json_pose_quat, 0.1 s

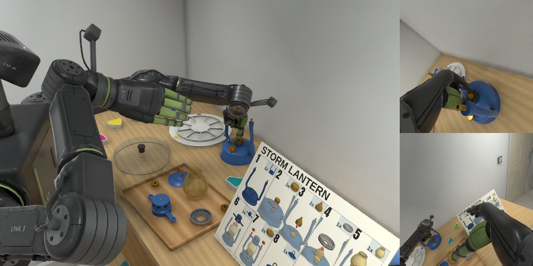R 378 -7 452, 34 73 -60, 91 -41 2, 96, tips 15 -12 123, 21 106 124, 4 106 125, -13 107 122, -28 104 102. L 618 418 88, 0 0 -100, -3 -100 0, 0, tips 8 -37 125, 24 -56 125, 7 -45 69, -9 -41 62, -21 -40 56. Base. Camera 414 -817 870, 5 85 -53, 100 -7 -2
{"right": {"position": [0.378, -0.007, 0.452], "rotation": [0.237, -0.749, -0.489, -0.381], "gripper": 0.096, "thumb": [0.015, -0.012, 0.123], "index": [0.021, 0.106, 0.124], "middle": [0.004, 0.106, 0.125], "ring": [-0.013, 0.107, 0.122], "little": [-0.028, 0.104, 0.102]}, "left": {"position": [0.618, 0.418, 0.088], "rotation": [0.000, -1.000, 0.017, 0.001], "gripper": 0.000, "thumb": [0.008, -0.037, 0.125], "index": [0.024, -0.056, 0.125], "middle": [0.007, -0.045, 0.069], "ring": [-0.009, -0.041, 0.062], "little": [-0.021, -0.040, 0.056]}, "base": [0.000, 0.000, 0.000]}

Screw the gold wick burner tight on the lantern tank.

{"left": {"position": [0.617, 0.419, 0.086], "rotation": [0.001, -1.000, 0.016, 0.002], "thumb": [0.002, -0.037, 0.124], "index": [0.028, -0.058, 0.125], "middle": [0.007, -0.045, 0.068], "little": [-0.021, -0.040, 0.055]}}
